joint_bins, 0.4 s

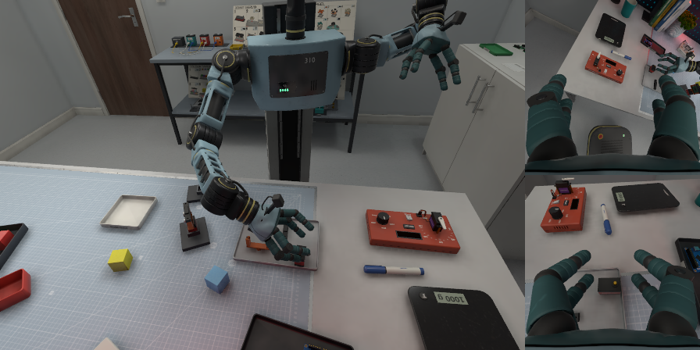R joints 50 22 -34 62 -91 67 -151, 640 -78 90, 27 81 -52, 95 -32 0, 53, tips 19 -35 131, 19 35 131, -19 35 131, -19 -35 131. L joints 87 117 -42 144 -67 68 -45, 358 302 346, 72 -21 -66, 2 -95 32, 112, tips 19 66 131, 19 -66 131, -19 -66 131, -19 66 131. Torso joints 588. Base. Camera 1030 -168 616, -78 2 -63, 7 100 -6

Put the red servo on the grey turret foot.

127 129 128 129 128 128 129 123 128 128 128 128 128 128 128 128 128 128 128 128 128 128 128 128 128 128 128 255 128 128 128 128 128 128 128 128 128 128 128 128 128 128 128 128
